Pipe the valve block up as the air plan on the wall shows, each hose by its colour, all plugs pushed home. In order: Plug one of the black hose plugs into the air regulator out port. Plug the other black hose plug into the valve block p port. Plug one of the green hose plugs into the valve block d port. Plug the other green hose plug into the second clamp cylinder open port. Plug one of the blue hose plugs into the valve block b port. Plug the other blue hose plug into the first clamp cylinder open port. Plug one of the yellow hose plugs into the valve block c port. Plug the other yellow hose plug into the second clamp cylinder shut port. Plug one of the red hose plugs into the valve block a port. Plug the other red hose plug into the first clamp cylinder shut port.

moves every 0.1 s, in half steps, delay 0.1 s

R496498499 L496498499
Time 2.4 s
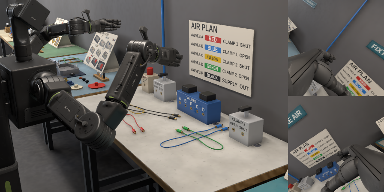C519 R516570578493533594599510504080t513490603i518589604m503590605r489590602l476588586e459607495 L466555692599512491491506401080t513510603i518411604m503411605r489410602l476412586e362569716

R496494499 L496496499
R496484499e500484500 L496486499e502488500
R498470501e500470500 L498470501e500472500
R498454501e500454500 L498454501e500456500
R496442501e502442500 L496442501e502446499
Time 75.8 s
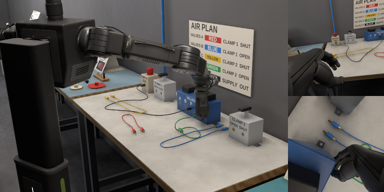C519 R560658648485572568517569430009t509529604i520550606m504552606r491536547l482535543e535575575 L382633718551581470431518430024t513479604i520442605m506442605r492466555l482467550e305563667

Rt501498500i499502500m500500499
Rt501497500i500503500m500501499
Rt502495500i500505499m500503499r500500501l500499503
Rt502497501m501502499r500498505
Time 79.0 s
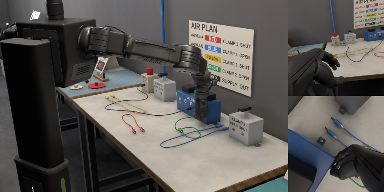C519 R558658648477571567523571433007t510531605i520551606m505549605r492533551l483533546e536575574 L382633718551581470431517430024t513479604i520442605m506442605r492466555l482467550e305563667

R507498504500500500500t504515495m500493497r500501498l500501498
Ri498490497
hold
Rr500501499l500501499
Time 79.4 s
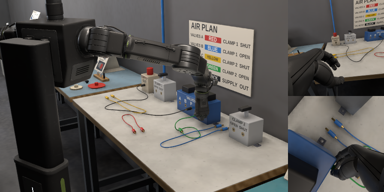C519 R558658648477571566523570433006t509531604i520551606m505549605r492534548l482534544e535575575 L382633718551581470431517430024t513479604i520442605m506442605r492466555l482467550e305563667

hold
R505498503t505519493i499489496m500491496
R509496506i499488496r500501499l500501500
R514496510
R518496510t506519493
R518496510
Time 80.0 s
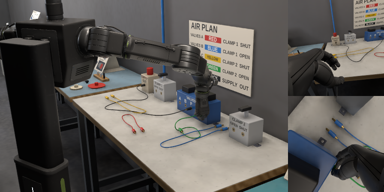C519 R558658649476571566523570432006t507532604i521551606m505549606r492536547l482535543e535575576 L382633718551581470431518430024t513479604i520442605m506442605r492466555l482467550e305563667

R516496510
hold
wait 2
R517496508
R519496508
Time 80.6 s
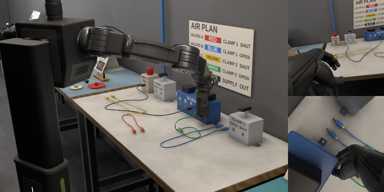C519 R559658649476571566522570432006t507532604i521552607m505550606r492536547l482535543e535575576 L382633718551581470431518430024t513479604i520442605m506442605r492466555l482467550e305563667

hold
hold
hold
R513498505
R510498502
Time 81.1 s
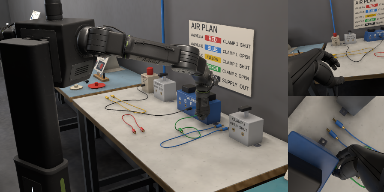C519 R559658649476571566522570432006t507532604i521552607m505550606r492536547l482535543e535575577 L381633718551581470431518430024t513479604i520442605m506442605r492466555l482467550e305563667

R506498501
R500498498
R499500498
R495500495
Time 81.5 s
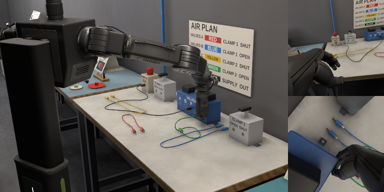C519 R558658649477571566523570433006t507532604i521551607m506550606r492536547l482535543e536575575 L382633719551581470431517430024t513479604i520442605m506442605r492466555l482467550e305563667

hold
hold
Rt506516494i497489496m499491496
Rt506514496i497490497m499493497r499501500
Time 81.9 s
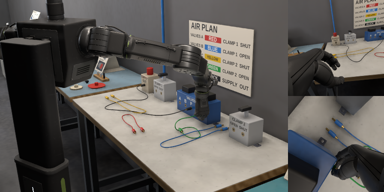C519 R558658648477571567523570433006t508531604i521551607m506549606r491536547l482535543e536575574 L382633719551581470431517430024t513479604i520442605m506442605r492466555l482467550e305563667

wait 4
Rt505509497i499494498m500496498r500500501l500500501
Rt505498499i499501498m500503499r500499503l500499503
Rt504491500i500506499m500508499r500498507l501498504
Rt504490500i500506499m500508500r500499504l501498505
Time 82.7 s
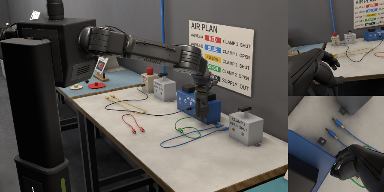C519 R558658648477571567523570433012t512528604i520553605m506552605r491535551l482534546e536575574 L382633719551581470431517430024t513479604i520442605m506442605r492466555l482467550e305563667

Ri500505500
Rt500497500r500500502
Rl500500501
R497496495l500500501
R492480480
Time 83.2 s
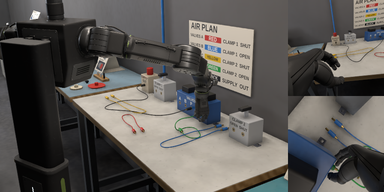C519 R558658648477571567523570433024t513521605i520558605m506558605r491535554l482533549e536575574 L382633719551581470431517430024t513479604i520442605m506442605r492466555l482467550e305563667

R486464462500498500500i500499500r500499501
R477454451498496500500
R466454451496492499500
R463462458493484496500
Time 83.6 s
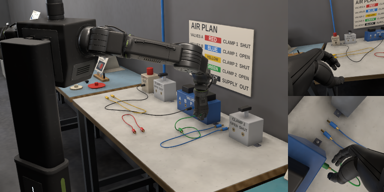C519 R555653643476571566524570433024t513521605i520557605m506558605r491534555l482533550e536570565 L382633718551581470431517430024t513479604i520442605m506442605r492466555l482467550e305563667

R464468469489476493500
R467474476484468490500
R472478481482462488500
R471482483480458487500
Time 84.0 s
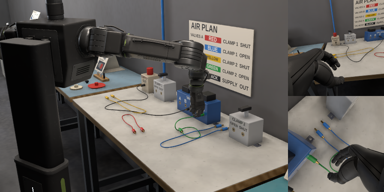C519 R549648637471577557537564432024t513521605i520557605m506558605r491534555l482533550e536568562 L382633719551581470431517430024t513479604i520442605m506442605r492466555l482467550e305563667

R473482485481458485500
R473482485483458484500
R471482485484458482500
R471482485486458480500
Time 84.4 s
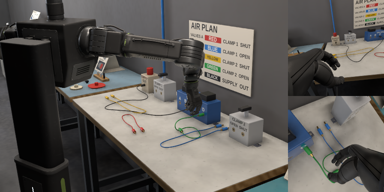C519 R545645634467585541558553438024t513521605i520557605m506558605r491534555l482533550e536566562 L382633719551581470431517430024t513479604i520442605m506442605r492466555l482467550e305563667

R471482485486458480500e502488500
R471484483489456479500e502486500
R471484483489456479500e502484500
R471484483491456479500e501486496
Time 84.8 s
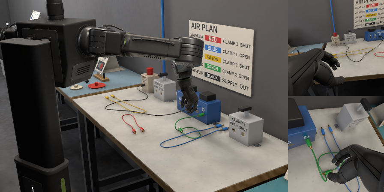C519 R540643632469591526578540451024t513521605i520557605m506558605r491534555l482533550e536564561 L382633719551581470431517430024t513479604i520442605m506442605r492466555l482467550e305564667

R473484483493458478500
R474488481495458478500
R475492482495458476500
R481500483497458477500
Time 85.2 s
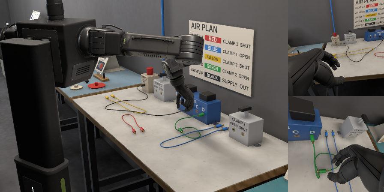C519 R536640629476596515592527471024t513521605i520557605m506558605r491534555l482533550e536563559 L382633719551581470431517430024t513479604i520442605m506442605r492466555l482467550e305563667

R489510485497458477500
R496520489501458478500
R498528491502456476500
R499534494504458476500
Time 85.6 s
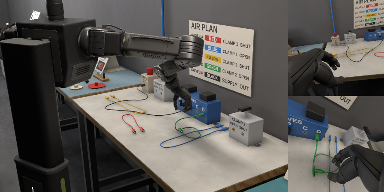C519 R534642626487599509599514494024t513521605i520557605m506558605r491534555l482533550e536564557 L382633719551581470431517430024t513479604i520442605m506442605r492466555l482467550e305563667

R499536494506458477500
R501544494507464481500
R502552492506470485500
R503558495504480491500
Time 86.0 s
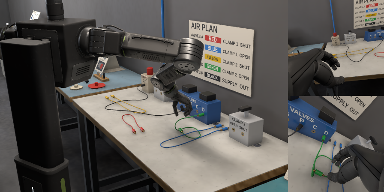C519 R535649626497599510598501517024t513521605i520557605m506558605r491534555l482533550e535567556 L382633719551581470431517430024t513479604i520442605m506442605r492466555l482467550e305563667

R501556494501488494500
R501540496
R501520496
Re502498509
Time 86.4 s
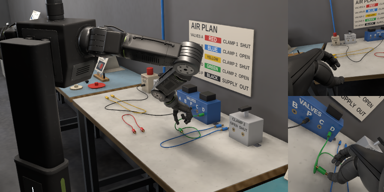C519 R535657625500599510597498524024t513521605i520557605m506558605r491534555l482533550e535571558 L382633719551581470431517430024t513479604i520442605m506442605r492466555l482467550e305563667

hold
hold
hold
hold
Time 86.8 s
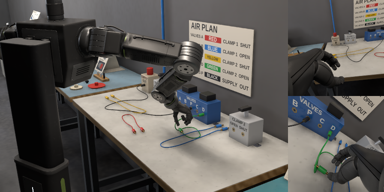C519 R535658625500599511597497524024t513521605i520557605m506558605r491534555l482533550e535570558 L382633719551581470431517430024t513479604i520442605m506442605r492466555l482467550e305564667

R499520504
R496538509
R496548509
R496542507
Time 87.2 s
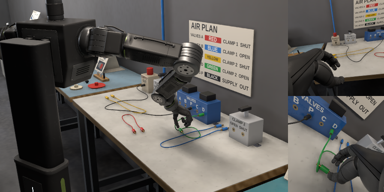C519 R535663627500599510597498524024t513521605i520557605m506558605r491534555l482533550e535573562 L382633719551581470431517430024t513479604i520442605m506442605r492466555l482467550e305564667

R500534502
R500524498
hold
hold
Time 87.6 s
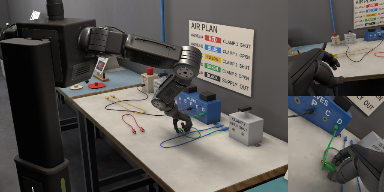C519 R535667627500599511597497524024t513521605i520557605m506558605r491534555l482533550e535575564 L382633719551581470431517430024t513479604i520442605m506442605r492466555l482467550e305563667

hold
hold
Rt500503500i500497500m500497500
Rt500505500i500495500m500495500
Ri500495500
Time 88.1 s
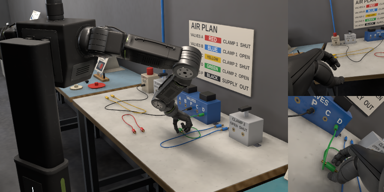C519 R535667627500599510597497524022t512521605i520556605m506557605r491534555l482533550e535575564 L382633719551581470431517430024t513479604i520442605m506442605r492466555l482467550e305564667

Rt500505500i500495500m500495500
Rt500505500i500495500m500495500
Rt500506500i500495500m500495500
R500504498t500507500i500494500m500495500
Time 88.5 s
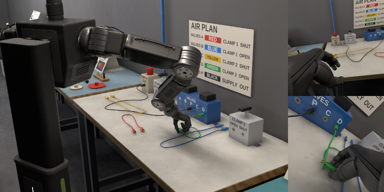C519 R535667627500599510597498524012t512525605i520550606m506550605r491534555l482533550e535575564 L382633719551581470431517430024t513479604i520442605m506442605r492466555l482467550e305563667

Rt500503499i500499499m500495500
Ri499500499m500494500
Rt501510498i499495499m499498499
Rt502516496i499492498m499498498r500500498l501500498
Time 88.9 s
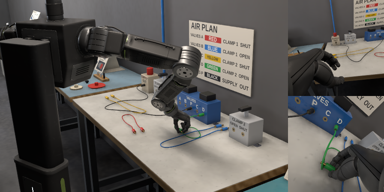C519 R535667627500599511597497524010t512525605i520548605m506546606r491534555l482533550e535575564 L382633719551581470431517430024t513479604i520442605m506442605r492466555l482467550e305563667

Rt502520494i498491497m499496497
R499500496m500494497r500500497
R497480493501502502500t502518494l501500498
R492456490500502508500i498490496r500500498
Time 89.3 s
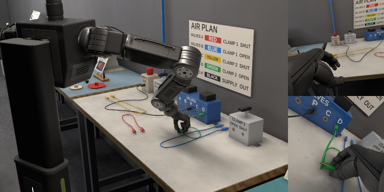C519 R535667627500599510597498524007t512528605i520548606m506547605r491534553l482533548e535575564 L382633719551581470431517430024t513479604i520442605m506442605r492466555l482467550e305564667

R482442496500506516500
R472444506500510527500m499494497r500500498l500500498
R463458518500512537500e504474499
R458470529500514543500e506478510
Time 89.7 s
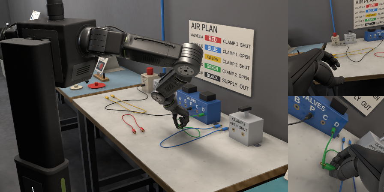C519 R531659627490599511598508520007t511528605i521547606m506547605r492533551l482533546e535570560 L382633718551581470431517430024t513479604i520442605m506442605r492466555l482467550e305564667

R454480538502516546500r500501498l500501498e507484524
R451486542504520546500
R446490545506522545500
R441492548506524543500
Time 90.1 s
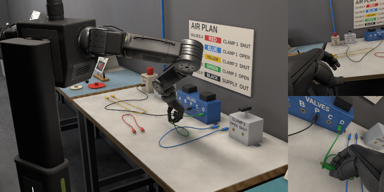C519 R523656634466593514594532511007t512528605i521548606m506547605r492534549l482534544e536568564 L382633719551581470431517430024t513479604i520442605m506442605r492466555l482467550e305563667

R435494550509526541500t503517494r500501499l500501499
R429498549510528537500
R424500534511532533500
R427498512510536527500
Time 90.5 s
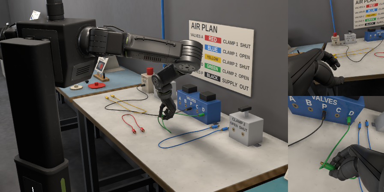C519 R512655643449582525585553499007t512528605i521548606m506547605r492535548l482535543e536571569 L382633719551581470431517430024t513479604i520442605m506442605r492466555l482467550e305563667

R442500468506540518500t503516495i497489496r500501499
R464500428504544511500
R489500391499546504500e490488413
R508500370498546501500e484474393
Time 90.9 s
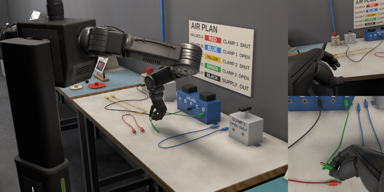C519 R503655638449576540577561482007t512528605i520548606m505547605r492536547l482535543e535573561 L382633719551581470431517430024t513479604i520442605m506442605r492466555l482467550e305563667

R519502359498546501500
R526502356498546501500
R533502358498546501500
R542502364498546501500
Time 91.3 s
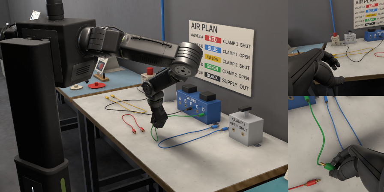C519 R506655615461576552569562462007t512528605i520548606m505547605r492536547l482535543e530566541 L382633718551581470431517430024t513479604i520442605m506442605r492466555l482467550e305564667

R558504376498544501500
R575506390497544503500
R598506416497540505500
R615508441496538509500
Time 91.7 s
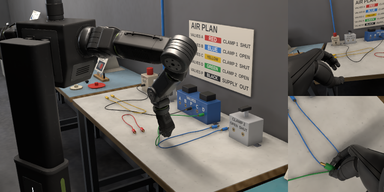C519 R517656595474576559555562445007t512528605i520548606m505547605r492536547l482535543e522557528 L382633718551581470431517430024t513479604i520442605m506442605r492466555l482467550e305564667

R629508467499534514500
R639508484502532519500
R643508497507526524500
R641508504512522527500
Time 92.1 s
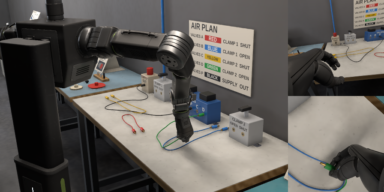C519 R538658589479575563538566435007t512528605i520548606m505547605r492536547l482535543e523556528 L382633718551581470431517430024t513479604i520442605m506442605r492466555l482467550e305564667

R633506511520518529500
R622504514522514528500
R601502516522508522500
R578500516517506514500
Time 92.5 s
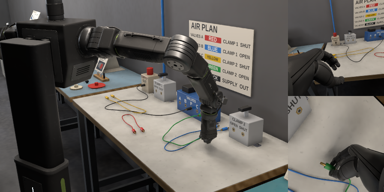C519 R560659591473564572519577439007t512528605i520548606m505547605r492536547l482535543e528562536 L382633718551581470431517430024t513479604i520442605m506442605r492466555l482467550e305563667

R549500511
hold
hold
hold
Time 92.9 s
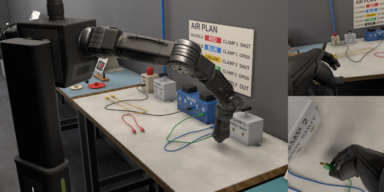C519 R568659593471558576514581443007t512528605i520548606m505547605r492536547l482535543e529565540 L382633718551581470431517430024t513479604i520442605m506442605r492466555l482467550e305563667

hold
hold
hold
R498498500t504516495i498488495m499495498
R498496500
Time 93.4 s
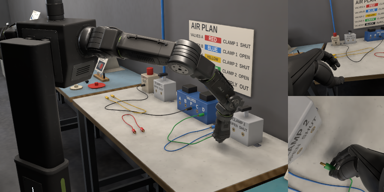C519 R568659593472559576514581443007t512528605i520548606m505547605r492536547l482535543e530565540 L382633718551581470431517430024t513479604i520442605m506442605r492466555l482467550e305563667

hold
Rt502517494i497491497m500494497
hold
hold
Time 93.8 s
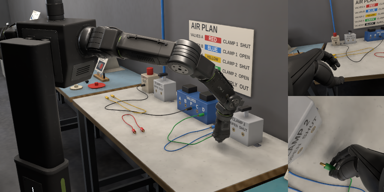C519 R568658593472559576514581443007t511528605i521548606m505547605r492536547l482535543e529565540 L382633718551581470431517430024t513479604i520442605m506442605r492466555l482467550e305563667

hold
R516498510489502495500
R533496518476506490500
R544496525472508489500e519506543
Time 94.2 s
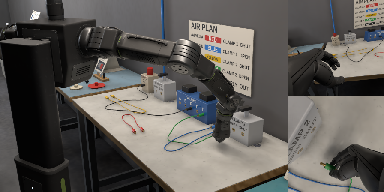C519 R569659594473561574515579441007t511528605i520548606m505548605r492536547l482535543e530565542 L382633718551581470431517430024t513479604i520442605m506442605r492466555l482467550e305563667

R544496523476508490500
R539496519
R531496516
R526498512
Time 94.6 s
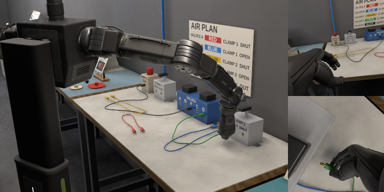C519 R577658598478571567516570431007t511528605i520548606m505548605r492536547l482535543e533566549 L382633719551581470431517430024t513479604i520442605m506442605r492466555l482467550e305564667

R522498511
R518498510
R516498510
R516498510
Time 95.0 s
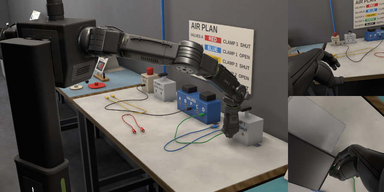C519 R581658599479571567516570430007t511528605i520548606m505548605r492536547l482535543e534568552 L382633718551581470431517430024t513479604i520442605m506442605r492466555l482467550e305564667

R516496510
R514496510500500498500
hold
hold
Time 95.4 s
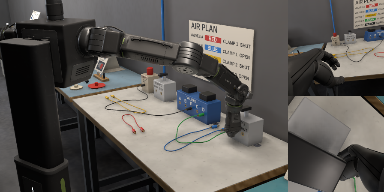C519 R582658600478572566516570430007t510529605i520548606m505548605r492536547l482535543e534569554 L382633718551581470431518430024t513479604i520442605m506442605r492466555l482467550e305564667

hold
R508500508t505518494i498488496m500491496
R512502511t505520493i498487495m500490495
R515500514
R519498515
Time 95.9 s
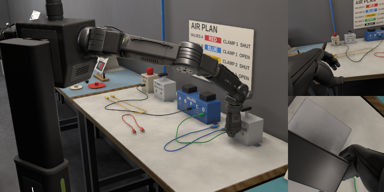C519 R583658601478572566516569430006t510529605i521548606m506549606r492536547l482535543e534569555 L382633718551581470431518430024t513479604i520442605m506442605r492466555l482467550e305564667

Ri497488495
R513500513
hold
hold
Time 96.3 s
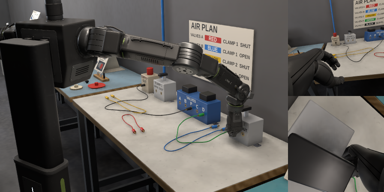C519 R584658601478572566516569430006t510529605i521548606m506549605r492536547l482535543e535570557 L382633718551581470431518430024t513479604i520442605m506442605r492466555l482467550e305564667

hold
R508498508
R505498505
R501498504
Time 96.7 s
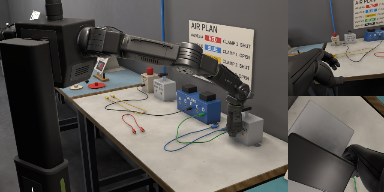C519 R584658601479572566516569430006t510529605i521549606m506549605r492536547l482535543e535570556 L382633718551581470431518430024t513479604i520442605m506442605r492466555l482467550e305564667

R498500501
R496500499
R495500497
R495498497t503520492m498491496
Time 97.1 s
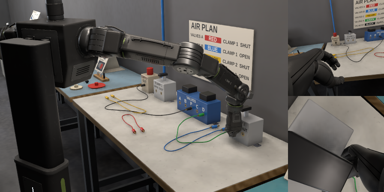C519 R583658601479572566516570430007t511529605i521548606m507548605r492536547l482535543e534569555 L382633718551581470431517430024t513479604i520442605m506442605r492466555l482467550e305563667

hold
Rt502517494i497489496m499492497
Rt503519493i497488496m499491496
Rt503520492i497488495
hold
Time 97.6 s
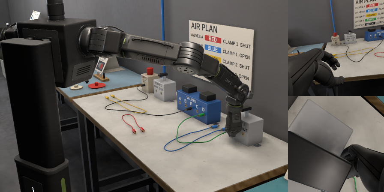C519 R583658601479572567516570430006t511529605i521548606m505548606r492536547l482535543e534569554 L382633718551581470431517430024t513479604i520442605m506442605r492466555l482467550e305564667

Rt503518493i497489496m500492496r500500501l500500501
Rt502508497i498497498m500499498r500499503l501499503
Rt502496499i500506499m500507499r500498507l501498506
Rt501492500i501509500m500509500r500499505l500499503
Rt501492500i500508499m500508500l500500502
